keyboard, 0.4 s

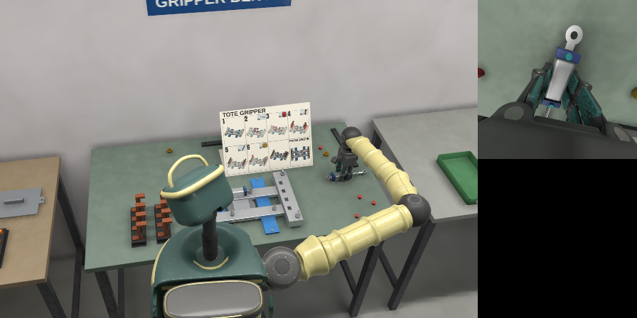R 501 1548 1559, 1 100 0, -23 0 97, 29. Base. Camera 1568, 1 68 73, 100 -2 0

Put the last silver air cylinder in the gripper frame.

> d1 r29 w1 x9
